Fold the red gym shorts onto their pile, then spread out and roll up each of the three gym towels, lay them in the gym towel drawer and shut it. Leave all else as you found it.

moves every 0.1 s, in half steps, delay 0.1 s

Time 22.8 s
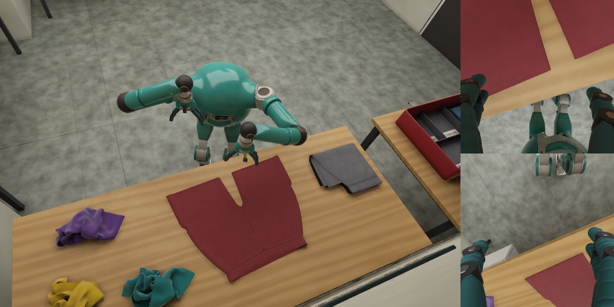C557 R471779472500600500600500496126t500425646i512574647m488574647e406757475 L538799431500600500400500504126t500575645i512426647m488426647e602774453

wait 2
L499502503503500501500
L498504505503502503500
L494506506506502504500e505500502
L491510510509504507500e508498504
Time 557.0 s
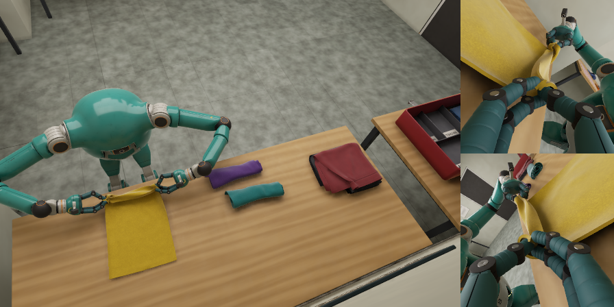C557 R383821382590530531501571430000t500487644i512501645m488499646e262806395 L442820402410530470458429556000t500509644i512496647m488507643e516809492

L500500500
hold
R497500499501502502500 L500500500503500501500
R499500498512506504500e499504503 L502500499514496503500e497508499
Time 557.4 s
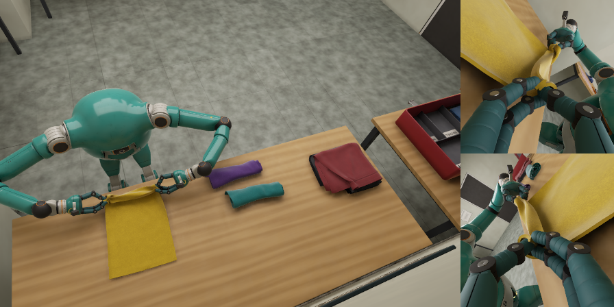C557 R383821382591529531500573432000t500487644i512501645m488499646e262806395 L442821402409530470458427554000t500509644i512496647m488507643e516809492

R501500497524508508500e504510499 L501500497524492508500
R501502497529510511500 L501502497529490511500e499500498
R499500498532510512500e498500501 L501502497531488510500
R500500500532510512500 L501500497531488510500e501494496
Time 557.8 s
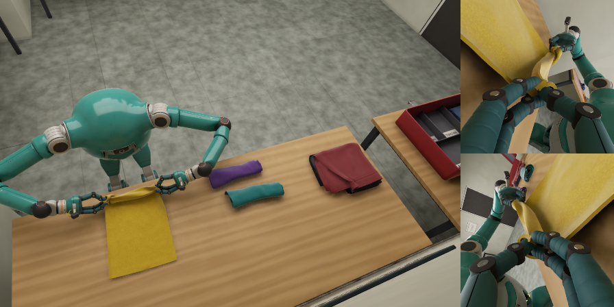C557 R383821382591530530490584446000t500487644i512501645m488499646e262806395 L442821402409530470460416537000t500509644i512496647m488507643e515810491

R499502498531510510500e499496498 L501500497531490510500e499506496
R501500497531512510500 L501500497531490510500
R501500497530512513500e498496501 L501500497531490510500
R500500500530510513500 L501500497531490510500e501496497
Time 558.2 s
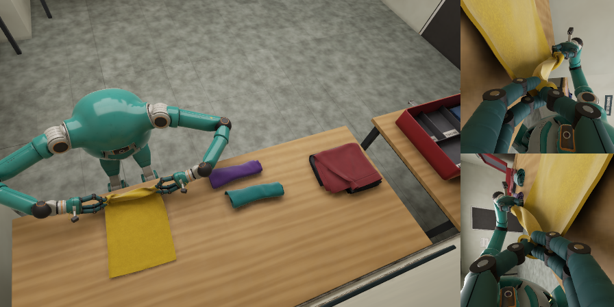C557 R383821382591530530480593469000t500487644i512500645m488499646e262805395 L442821401410530470465407512000t500509644i512496647m488507643e516809491

R499502498531510510500 L501500497531490510500e499508498
R501502497531510510500e503498497 L501502497531490510500
R501498497529510511500e502506499 L501502497531490510500m500503499
R501500497530510513500 L501500497531490510500e501494497
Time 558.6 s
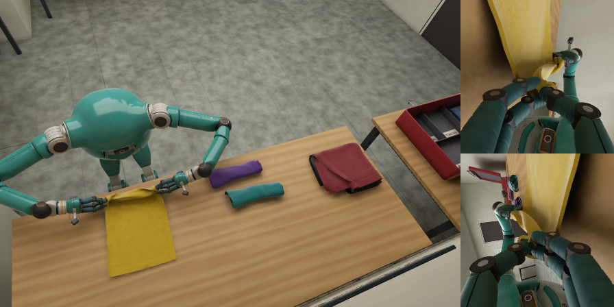C557 R383822381590530530470595493000t500487644i512500645m488499646e262804394 L442821400410531470472405487000t500509644i512496647m488507643e516809490

R501500497532510512500e501498497 L499500498531490510500e499506498
R502500499531512510500e504504499 L499500498531490510500
R502500499529510509500 L501500497529490509500
R500500500517506507500 L502500499519492506500
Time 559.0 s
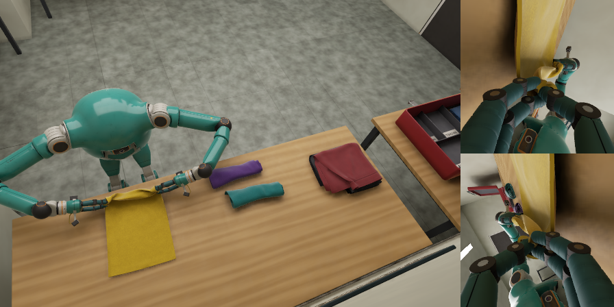C557 R384821381590531530463591517000t500487644i512500645m488499647e262805394 L442821400410531470481409464000t500509644i512496647m488507643e516808489

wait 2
R500500500500500500500
hold
R500504500499500504500 L500504500501502496500
R500508500497500510500 L500508500503502490500
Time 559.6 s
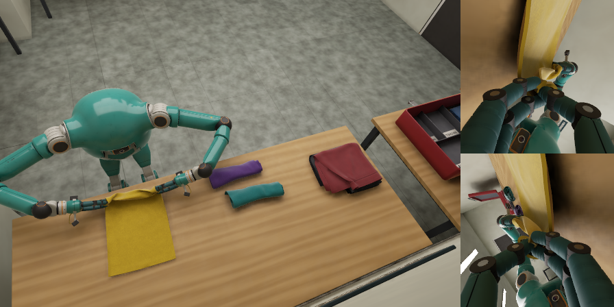C557 R384821381590531530461589523000t500487644i512500645m488499647e262803394 L443821400410531470483411458000t500509644i512496647m488507643e516807490

R500510500497500510500 L500508500503500490500
R501510502497500510500 L498508501502500489500
R501512502497500510500 L499510503502500489500
R500512500495500510500 L501510502505500490500
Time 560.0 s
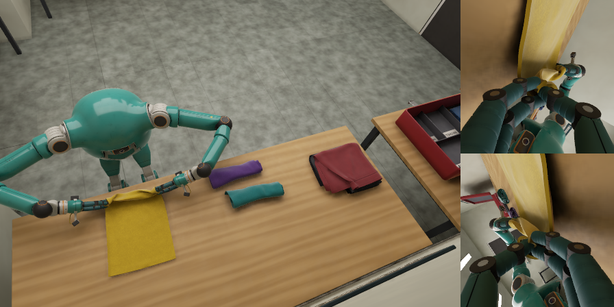C557 R384824381588538529455587521000t500487644i512500645m488499647e263800393 L442823400412538471477413457000t500509644i512496647m488507643e516804488

R500510500498500511500 L500508500505500490500
R500508500498498511500 L498508501502500489500
R501510502497498510500 L498508501503498490500
R500512500497500510500 L500508500503498490500
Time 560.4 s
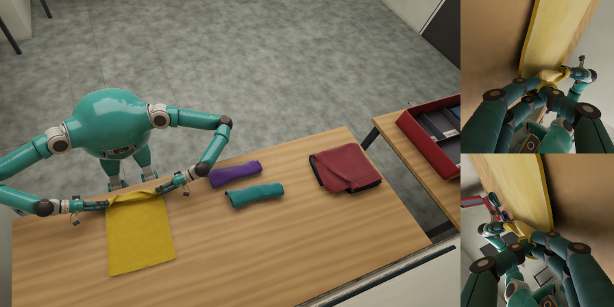C557 R384826381584545529448584519000t500487644i512500645m488499647e264797391 L442825400415545472470416455000t500509644i512496647m488507643e517801487

R501510497502504512500 L502508499509496490500
R502506493509508514500 L502508495517492494500
R502504493514512514500 L502506493520490497500
R504506492514512516500 L503504490520488497500
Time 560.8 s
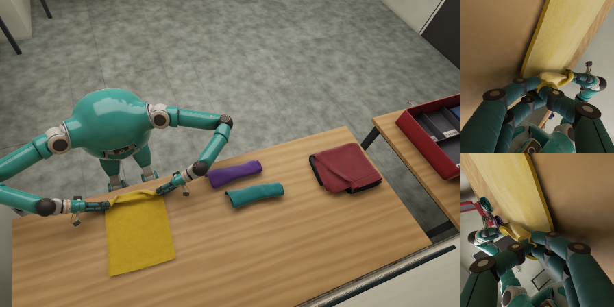C557 R384828381581552528442579522000t500487644i512500645m488499647e266795389 L443827400419552473467422448000t500509644i512496647m488507643e517799486

R505506492514512516500 L503504490520486497500
R505504490517514513500 L503504490522486501500
R502502489518514508500 L505502490521486505500
R504500488519514506500 L505500490519486506500
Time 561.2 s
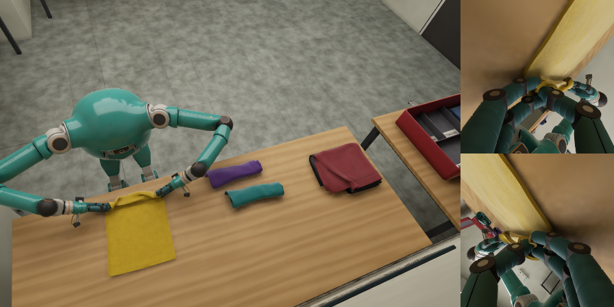C557 R385830379577557527437568536000t500487644i512500645m488499647e268794387 L443828398422557474472431433000t500509644i512496647m488507643e517798483

R505500490520516508500e508482493 L505500490519486506500
R505500490520514508500e510456492 L504500488520486508500e501502496
R505498490519514506500e511444494 L504500488520484508500e500502494
R504498488519516506500e510444492 L505500490521484505500e501490491
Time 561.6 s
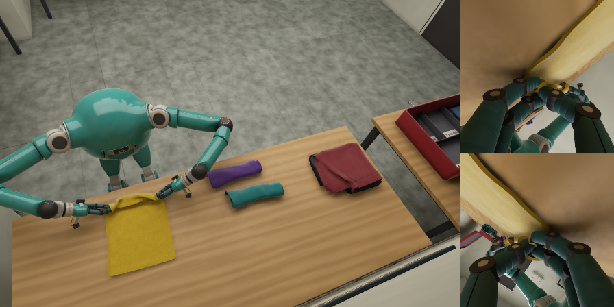C557 R386830376577558527438558553000t500488644i512500645m488499647e270790385 L444828395422557474483441421000t500509644i512497647m488507643e517798481

R501500491515512505500e509462497 L504500492515490505500e501490496
Re506484498 L502498495505496502500
hold
hold
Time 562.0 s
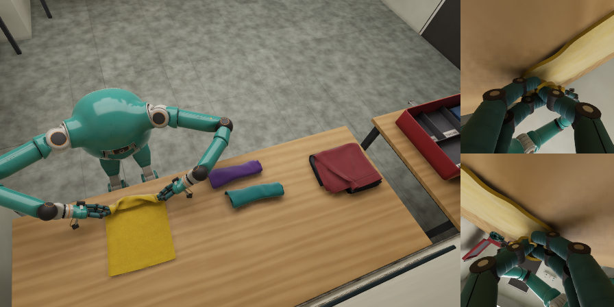C557 R386829375578557526441551563000t500488644i512500645m488499647e271782384 L445828394422557474491449415000t500509644i512496647m488507643e516796479

hold
R501498502t500509496i500496498m500493496 Lt500492496i500509495m500499499
Rt500502499i500506501m500505499 L500498500t500500499i500499498m500488502
R500496500497498499500t500495501i500516502m500516500 Lt500509501i500488499m500481503
Rt500493501i500517502m500518500 L500498500497502499500t500511501i500486499m500476504
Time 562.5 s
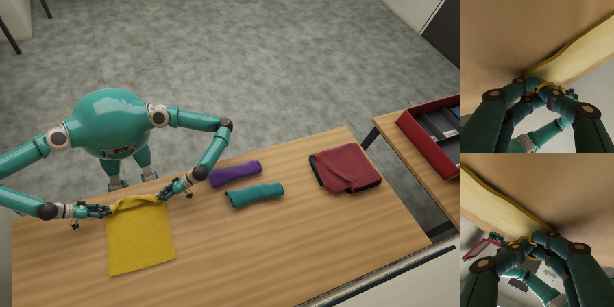C557 R386829375577557526441551563000t500487644i512502645m488501647e271782384 L445828394422557474491449415000t500509644i512495647m488506642e516796479

R500496500497498499500t500492501i500516501m500518500 Lt500512502i500487500m500481504
R498496501497498499500i500509500m500509500 Lt500509501m500485502
Rt500498500i500507500m500503500 Lt500503501i500493501m500494501
Lt500499500i500494501
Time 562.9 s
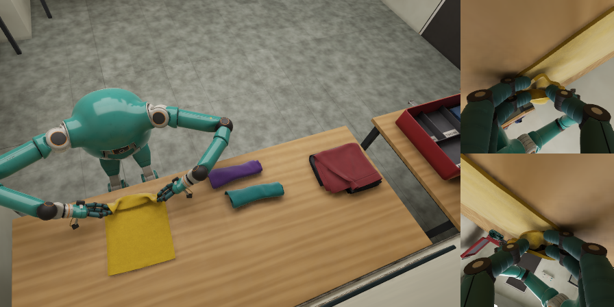C557 R386828375578557526441553561021t500480645i512517646m488519646e271782385 L445828394422557474490448415020t500521646i512483646m488483646e516796479

Ri500505501 Lt500498500i500494501
Li500494501
Rt500501500i500503501
Rt500505499i500499500m500497499 L501500502
R496496499t500508497i500496499m500494498 L503496503497502499500
R490492497t500509497i500495499m500493498 L506492506i500495502
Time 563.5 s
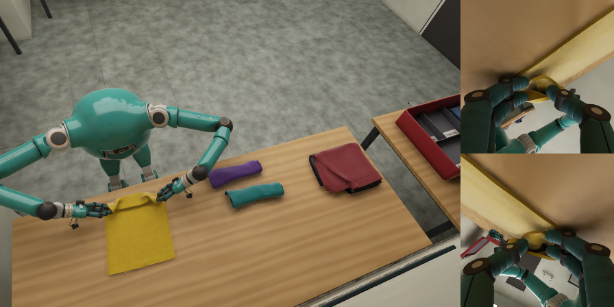C557 R386828375578557526441553561020t500481645i512518646m488519646e271782385 L445828394422557474490448415022t500520646i512481646m488480647e516796479

R485490495498500501500t500504499i500497500m500496499 L512490509
R480492492498498501500t500500501 L518492508498502501500
R478496493497498499500i500501501m500501501 L524496508497502499500i500502500
R478498491497498499500t500498501 L524496506497502499500i500504499
